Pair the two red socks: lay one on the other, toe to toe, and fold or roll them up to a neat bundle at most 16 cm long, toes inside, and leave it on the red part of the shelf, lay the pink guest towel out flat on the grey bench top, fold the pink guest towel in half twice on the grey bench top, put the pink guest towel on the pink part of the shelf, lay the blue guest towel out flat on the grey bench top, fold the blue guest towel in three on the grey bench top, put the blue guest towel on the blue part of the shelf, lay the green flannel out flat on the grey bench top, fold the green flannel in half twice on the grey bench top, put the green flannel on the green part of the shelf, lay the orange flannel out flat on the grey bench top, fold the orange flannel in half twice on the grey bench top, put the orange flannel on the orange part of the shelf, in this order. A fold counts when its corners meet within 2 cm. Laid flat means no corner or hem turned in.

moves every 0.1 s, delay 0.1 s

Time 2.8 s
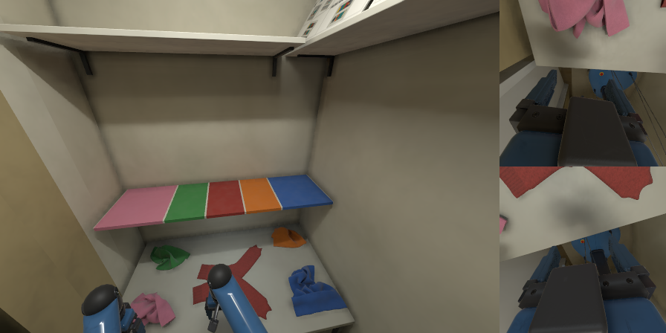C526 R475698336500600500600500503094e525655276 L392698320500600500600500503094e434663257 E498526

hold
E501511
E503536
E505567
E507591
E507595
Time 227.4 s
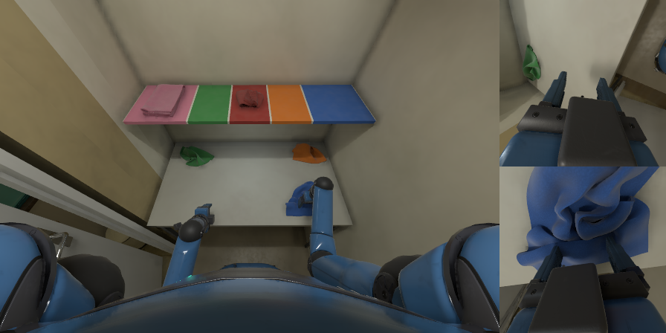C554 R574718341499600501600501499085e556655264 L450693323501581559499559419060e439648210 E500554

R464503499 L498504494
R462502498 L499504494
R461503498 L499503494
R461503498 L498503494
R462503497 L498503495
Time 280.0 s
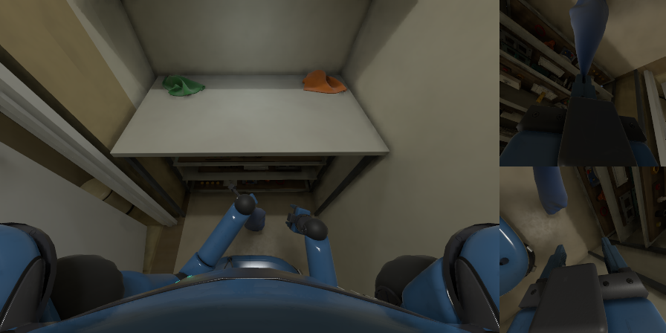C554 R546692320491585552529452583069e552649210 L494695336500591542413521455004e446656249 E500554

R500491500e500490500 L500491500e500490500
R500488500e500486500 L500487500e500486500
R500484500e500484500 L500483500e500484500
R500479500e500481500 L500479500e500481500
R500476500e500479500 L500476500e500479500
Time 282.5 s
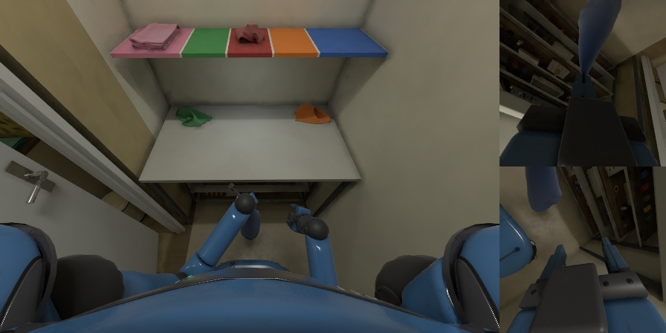C554 R546691321491585552529452583069e552649210 L494694336500591542413521455004e446656250 E500554

R500480500e500480500 L500480500e500480500
R500480500e500480500 L500479500e500480500
R500480500e500480500 L500479499e500480500
R500480500e500480500 L500480499e500480500
R500479499e500480500 L500480500e500480500
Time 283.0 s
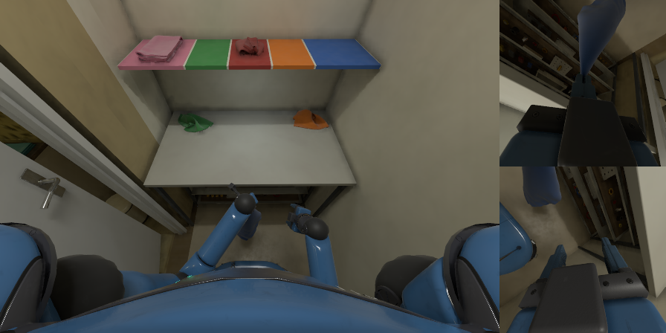C554 R546691321491585552529452583069e552649210 L494694336500591542413521455004e446656250 E500554

R500480499e500480500 L500480500e500480500
R500482500e500480500 L500481500e500480500
R500484500e500480500 L500484500e499480499
R500488500e500482500 L500488500e499482499
R500492500 L499492500
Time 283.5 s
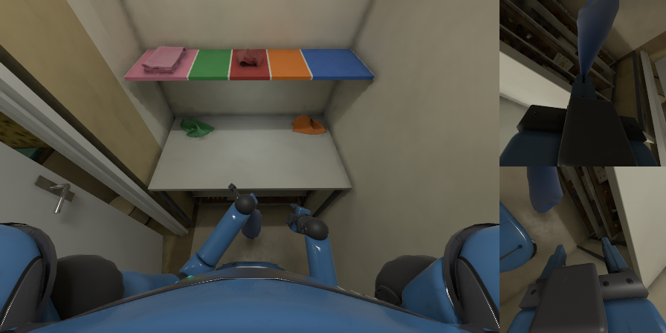C554 R546693321491585552529452583069e552649210 L494695336500591542413521455004e446656249 E500554

L499496500
L500498500
hold
hold
hold
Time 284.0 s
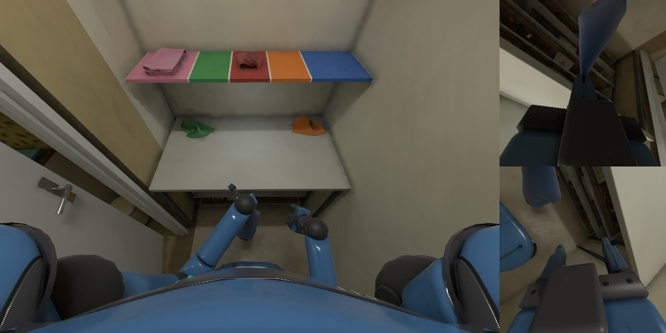C554 R546692321491585552529452583069e552649210 L494695336500591542413521455004e446656249 E500554

hold
hold
hold
hold
hold
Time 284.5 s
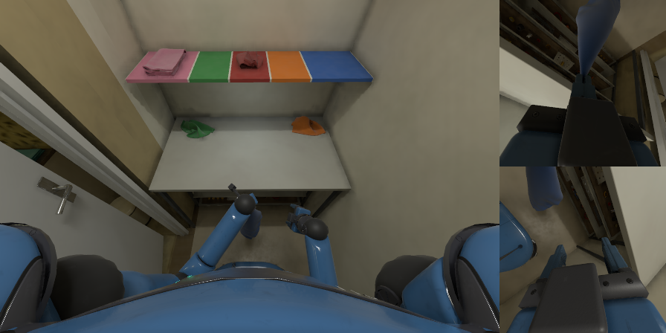C554 R546692321491585552529452583069e552649210 L494695336500591542413521455004e446656249 E500554

hold
hold
hold
hold
hold
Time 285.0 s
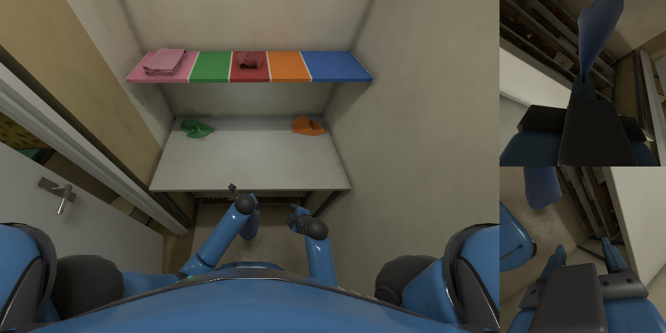C554 R546692321491585552529452583069e552649210 L494695336500591542413521455004e446656249 E500554

hold
hold
hold
hold
hold
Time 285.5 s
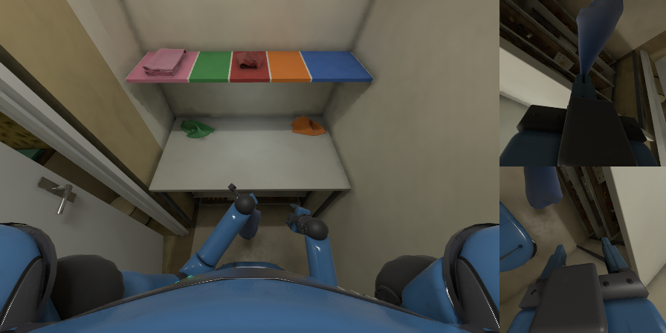C554 R546692321491585552529452583069e552649210 L494695336500591542413521455004e446656249 E500554

hold
hold
hold
hold
hold
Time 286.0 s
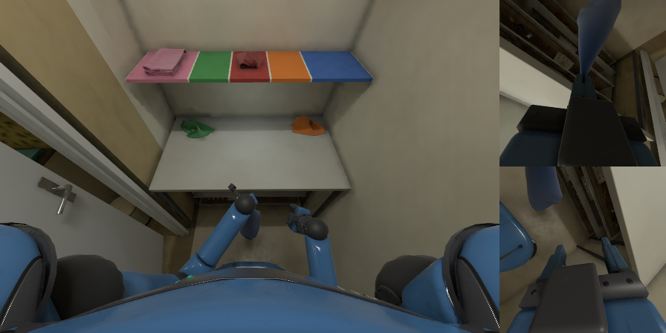C554 R546692321491585552529452583069e552649210 L494695336500591542413521455004e446656249 E500554

hold
hold
hold
hold
hold
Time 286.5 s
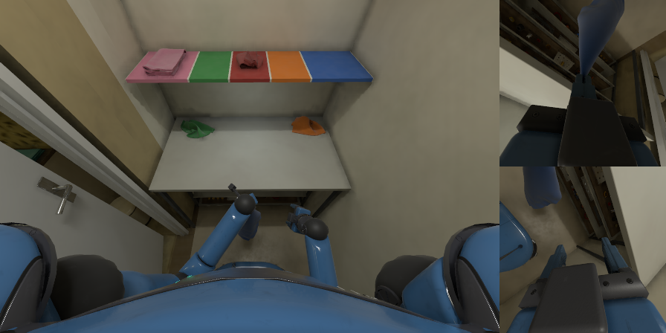C554 R546692321491585552529452583069e552649210 L494695336500591542413521455004e446656249 E500554

hold
hold
hold
hold
hold
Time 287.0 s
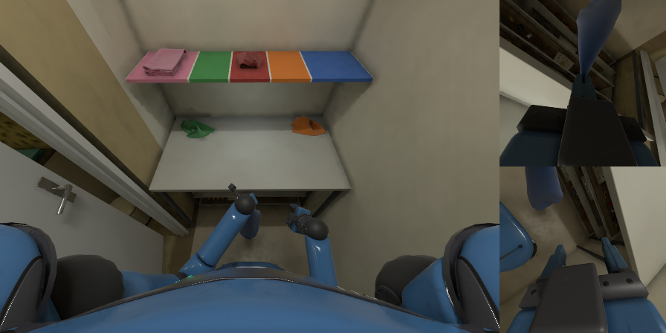C554 R546692321491585552529452583069e552649210 L494695336500591542413521455004e446656249 E500554

hold
hold
hold
hold
hold
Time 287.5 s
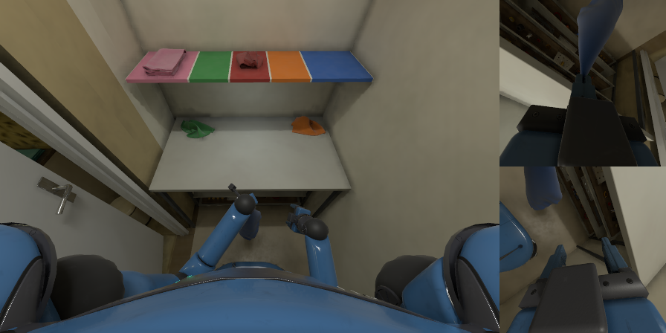C554 R546692321491585552529452583069e552649210 L494695336500591542413521455004e446656249 E500554

hold
hold
hold
hold
hold
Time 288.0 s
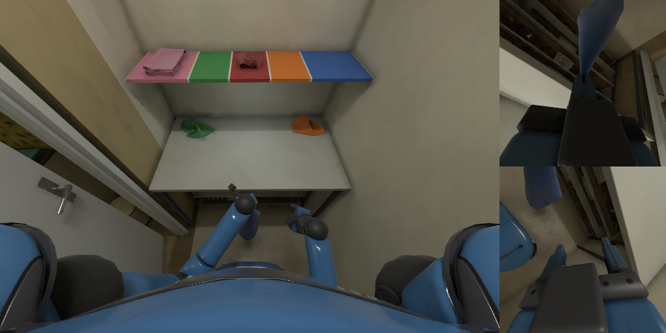C554 R546692321491585552529452583069e552649210 L494695336500591542413521455004e446656249 E500554

hold
hold
hold
hold
hold
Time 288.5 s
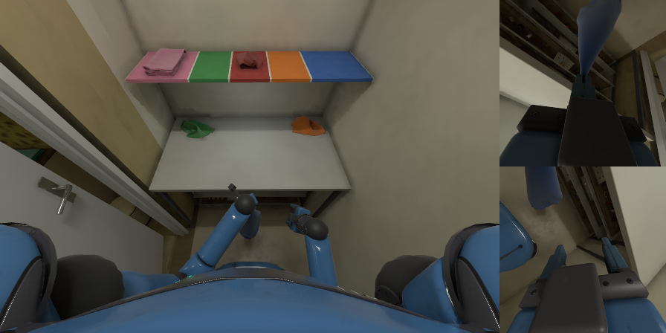C554 R546692321491585552529452583069e552649210 L494695336500591542413521455004e446656249 E500554

hold
hold
hold
hold
hold
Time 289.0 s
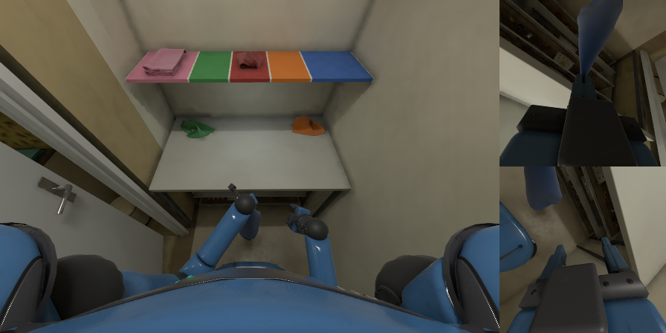C554 R546692321491585552529452583069e552649210 L494695336500591542413521455004e446656249 E500554

R499497501500500503500 L500491500502501501500
R499494504500499506500 L499482501504502501500
R499491506500498509500 L498474503505504502500
R499490507500498512500 L497468504506505503500
R498489508500498514500 L497463505508505503500
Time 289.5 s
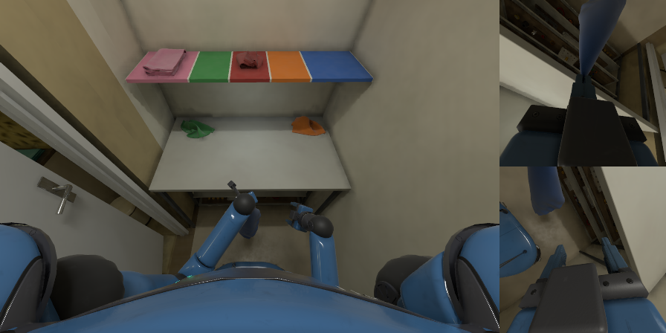C554 R546689323479583552533456583069e547650214 L493684337500587549410521462004e446656249 E500554

R498488508500497514500 L498461506509505503500
R497488508500497515500 L497461505508506504500
R497490508500497515500 L497461503508506504500
R497491509500497515500 L498461502509506504500
R497492509499497515500 L498461503509506504500
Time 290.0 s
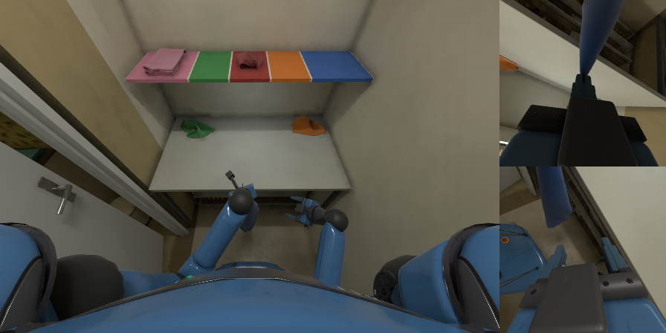C554 R544683327454573551540466585069e543653224 L492662339500578562405520476004e447656250 E500554

R496493508498497514500 L498463503508505505500
R495493508497497514500 L499464504507505505500
R494494508496497514500 L499465505507504504500
R493494508496496514500 L498465506508504504500
R493494507496496514500 L497465505508504505500
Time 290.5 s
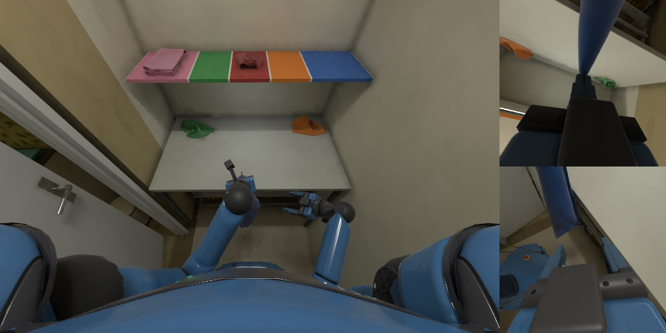C554 R541679332433560543542482589069e547655235 L491643342500569573402514486004e451656255 E500554

R492494506496497514500 L496465504508504505500
R491496506496497514500 L497467504507504504500
R492497507497497513500 L498471503506503504500
R494498505498497510500 L499478502505503503500
R495499503498498507500 L499484501504502502500
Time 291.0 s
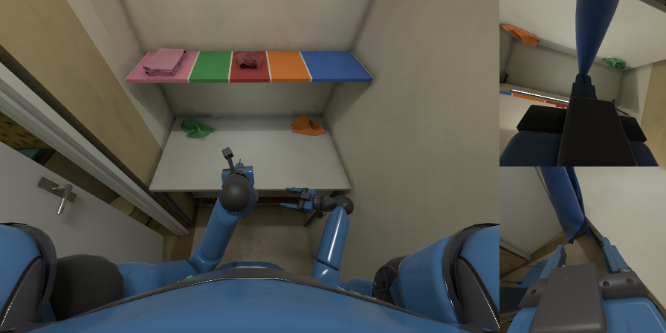C554 R537677335418544536539498592069e550656243 L490626344500559581400508494004e456655260 E500554

L499491500
L500497500501501501500
hold
hold
hold
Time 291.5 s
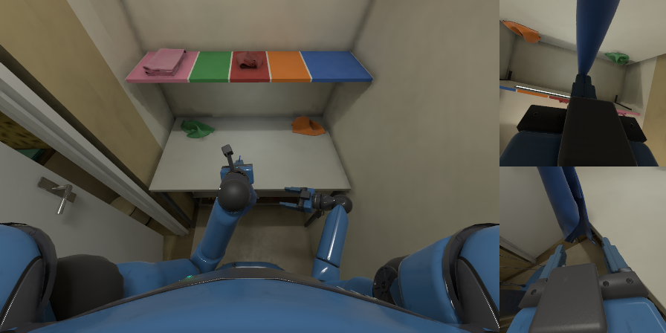C554 R537677336416542535538500592069e551656244 L489624344500557582400507496004e457654261 E500554

hold
hold
hold
hold
hold
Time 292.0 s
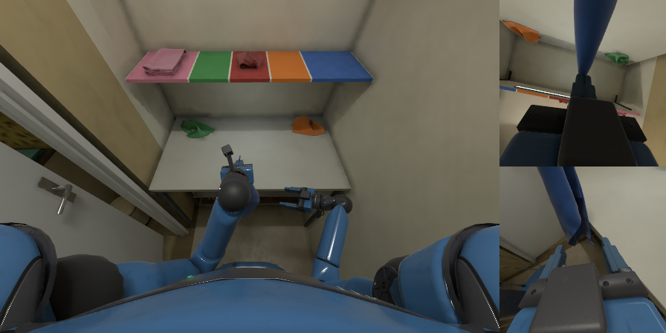C554 R537677336416542535538500592069e551656244 L489624344500558582400507496004e457654261 E500554

hold
hold
hold
hold
hold
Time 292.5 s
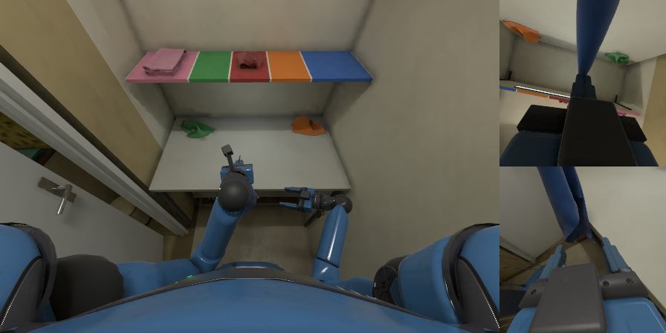C554 R537677336416542535538500592069e551656244 L489624344500558582400507496004e457654261 E500554

hold
hold
hold
hold
hold
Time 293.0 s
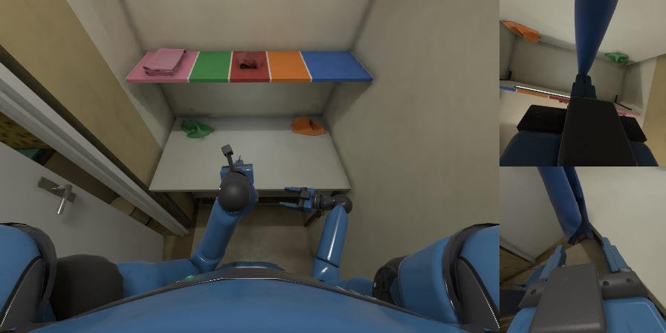C554 R537677336416542535538500592069e551656244 L489624344500558582400507496004e457654261 E500554

hold
hold
hold
hold
hold
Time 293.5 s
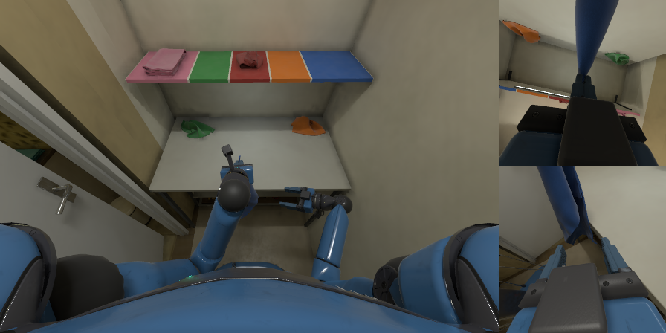C554 R537677336416542535538500592069e551656244 L489624344500558582400507496004e457654261 E500554

hold
hold
hold
hold
hold
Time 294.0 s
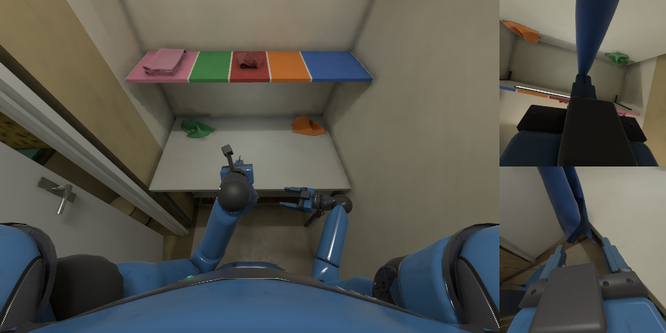C554 R537677336416542535538500592069e551656244 L489624344500558582400507496004e457654261 E500554

hold
hold
hold
hold
hold
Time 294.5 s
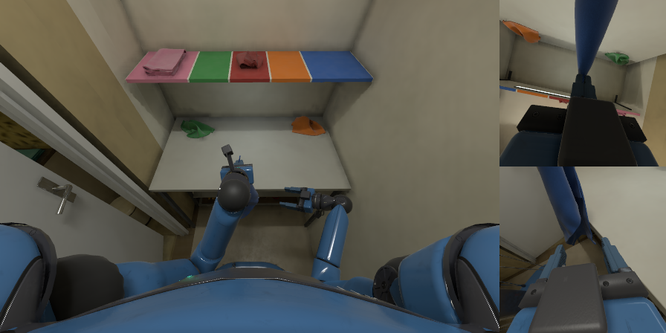C554 R537677336416542535538500592069e551656244 L489624344500558582400507496004e457654261 E500554

hold
hold
hold
hold
hold
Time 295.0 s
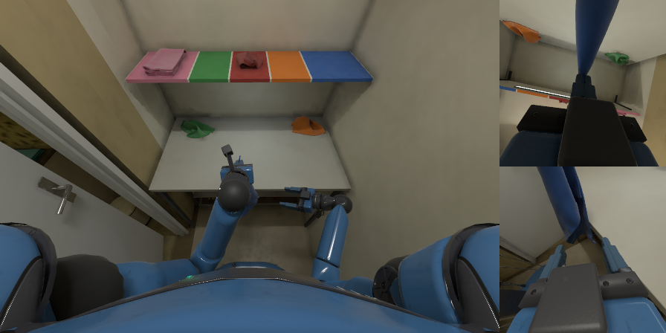C554 R537677336416542535538500592069e551656244 L489624344500558582400507496004e457654261 E500554

hold
hold
hold
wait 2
R499500501500500500503
R496500503500499502500
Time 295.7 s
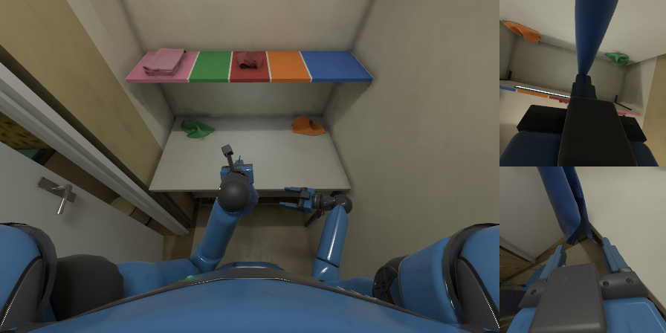C554 R537677336416542535538500592069e551656244 L489624344500558582400507496004e457654261 E500554

R493501504501498503494
R489504506501496504500
R486505508501495506485
R484506510502495507500
R483506511502495507495
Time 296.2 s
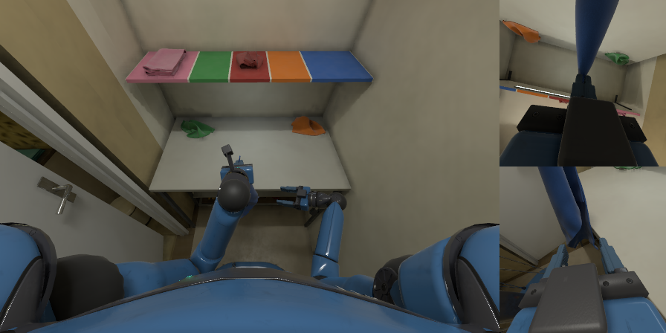C554 R531679339411535530532501595057e553656249 L489624344500558582400507496004e457654261 E500554

R482506511502494507500
R482505510502494507495
R483504510502495506500
R485504509502495506500
R488504507502496505500
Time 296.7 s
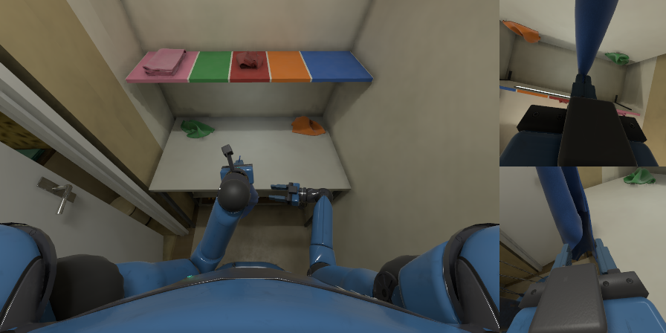C554 R521682345405522521522501598047e555655258 L489624344500558582400507496004e457654261 E500554

R491503505501497503500
R495502503
R498500500500500501503
hold
hold
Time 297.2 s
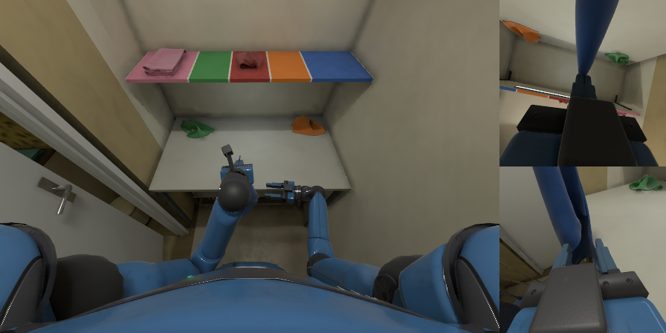C554 R518684347403517518518501598047e556655261 L489624344500558582400507496004e457654261 E500554

R501500500500500499497
hold
hold
hold
hold
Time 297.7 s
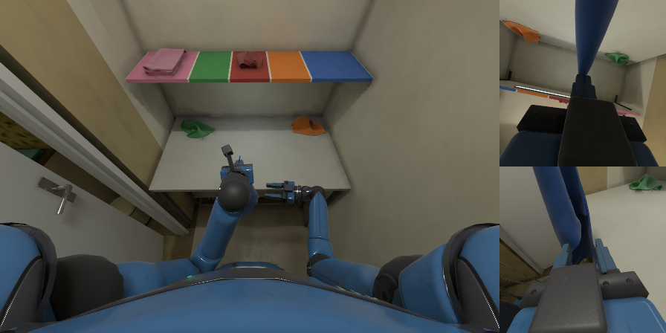C554 R518684347403518518518500598045e556655261 L489624344500558582400507496004e457654261 E500554

R498496502500499500497
R496493505500497499492
R493490508500495498500
R491488509500494497494
R489487509500493496500
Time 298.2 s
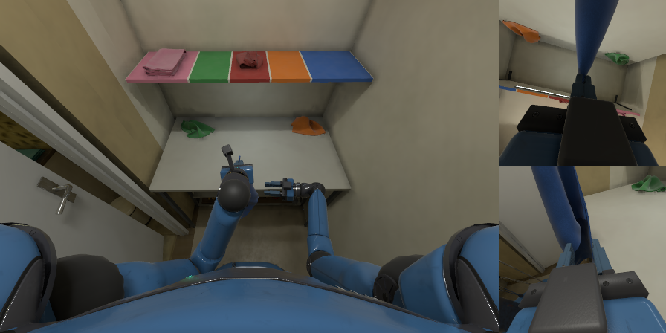C554 R516680350403520512513500599031e556654266 L489624344500558582400507496004e457654261 E500554

R488486508500493496494
R487487507500493496500
R487490506500493497497
R486491504500494497500
R485492502500495497500
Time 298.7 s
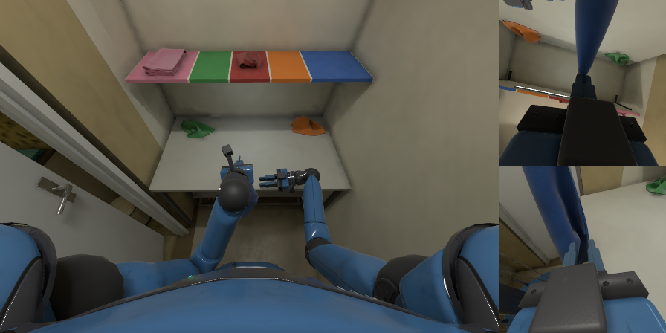C554 R509674354404526500500500600022e555652275 L489624344500558582400507496004e457654261 E500554

R484492502500496498500
R483493501500497498500
R482495501500497498500
R481498501500498499503
R482500500500499499500
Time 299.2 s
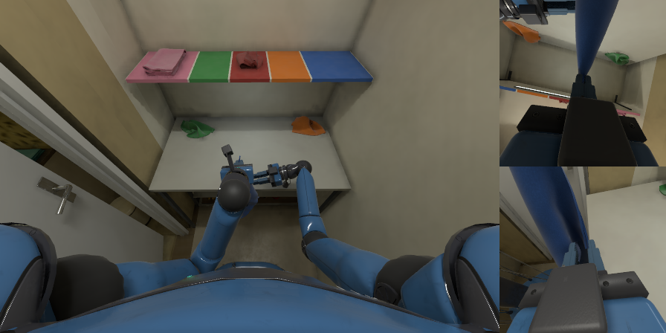C554 R500671355405530493493500600022e553650279 L489624344500558582400507496004e457654261 E500554

R484500499
R487500499
R490501499500500500495
hold
hold
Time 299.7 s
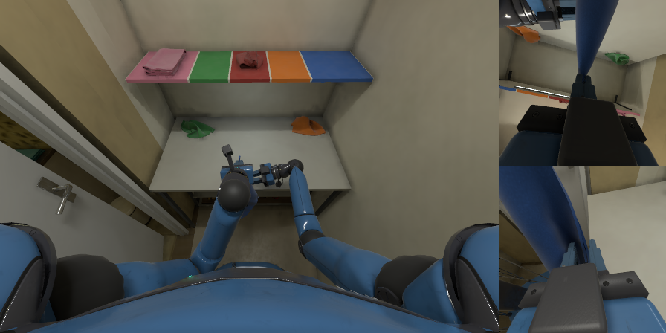C554 R492671354405531492492500600025e551650279 L489624344500558582400507496004e457654261 E500554

R500499500500500501506
hold
hold
hold
hold
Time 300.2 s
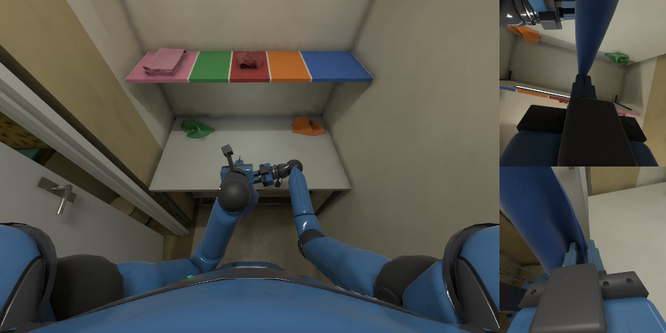C554 R492671354405531492492500600020e551650279 L489624344500558582400507496004e457654261 E500554

hold
hold
hold
hold
hold
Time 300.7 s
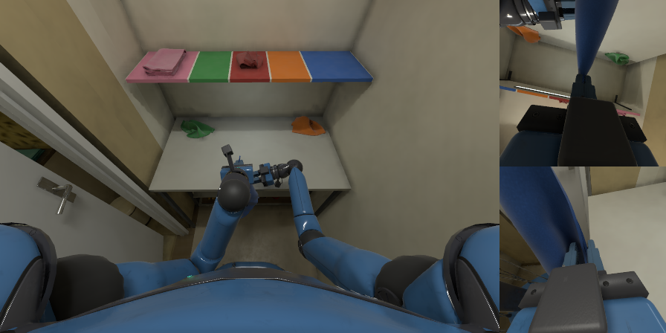C554 R492671354405531492492500600020e551650279 L489624344500558582400507496004e457654261 E500554

hold
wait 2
R503500500500500499500
R507501500500500498503
R510501499500500497500
R511501498500500496496
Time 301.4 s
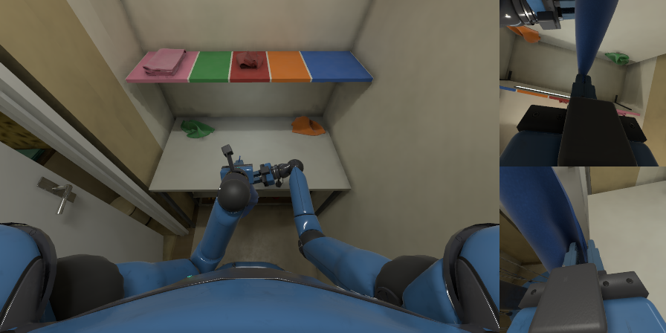C554 R494671354406532492492500600020e552650279 L489624344500558582400507496004e457654261 E500554

R510503498501500496500
R509506497501500496492
R507510496500500495500
R505513496500500494500
R504515496501500494500
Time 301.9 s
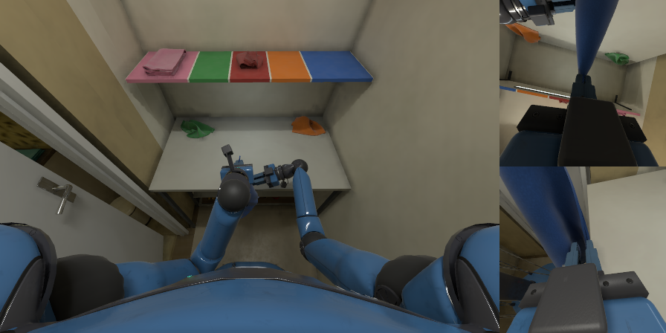C554 R499675353409540493492500600015e552651277 L489624344500558582400507496004e457654261 E500554

R503516496501500495500
R500514496500500496500
R496512497500500496503
R491510498500500496503
R488509499500500497497
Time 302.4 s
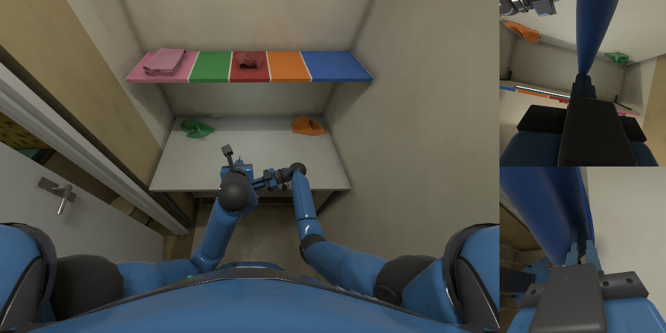C554 R499683351413548493492500600015e551652275 L489624344500558582400507496004e457654261 E500554

R485506499
R485504500
R488502502
R493500505
R497499507
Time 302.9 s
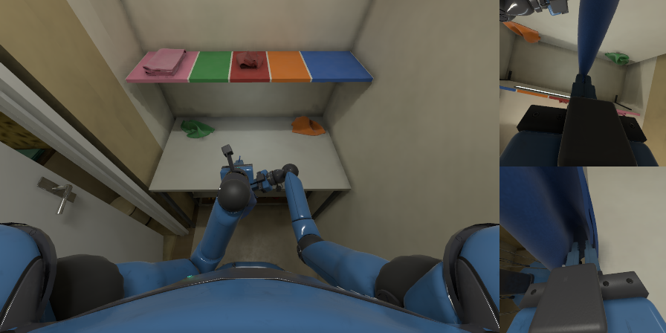C554 R492685352414550493492500600012e549651277 L489624344500558582400507496004e457654261 E500554

R499499508
R500500505
hold
hold
R500499500
